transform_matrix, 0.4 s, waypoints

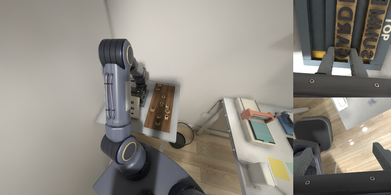R 296 -419 1234, 0 0 -100, 0 -100 0, 110. L 432 388 838, 0 0 -100, 93 37 0, 27. Base. Head 36 52. Camera 33 44 1484, 50 36 -79, 59 -81 0
right matrix: 1.000 0.000 -0.002 0.296 0.000 -1.000 0.001 -0.419 -0.002 -0.001 -1.000 1.234; gripper: 0.110
left matrix: -0.369 0.929 -0.003 0.432 0.929 0.369 -0.004 0.388 -0.003 -0.005 -1.000 0.838; gripper: 0.027
base: 0.000 0.000 0.000
head: 0.630 0.907

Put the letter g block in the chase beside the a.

right matrix: 1.000 0.000 -0.001 0.296 0.000 -1.000 0.001 -0.420 -0.001 -0.001 -1.000 1.234
left matrix: -0.369 0.929 0.000 0.432 0.929 0.369 -0.002 0.389 -0.002 -0.001 -1.000 0.836; gripper: 0.022
head: 0.628 0.907
